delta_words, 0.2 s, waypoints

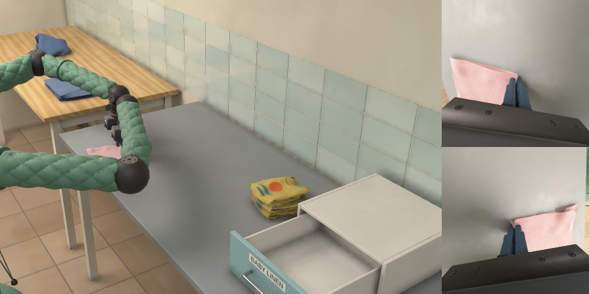R -371 1003 1920, -10 100 0, -90 -9 -43, 3. L -416 1005 2020, -6 100 -7, 90 9 44, 3. Base. Camera 1020, 0 45 89, 100 -1 0

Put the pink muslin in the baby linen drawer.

R left 12 up 17 near 6 tipaway 1 tipright 1 close 3 L left 12 up 16 near 5 tipaway 1 tipright 1 close 3
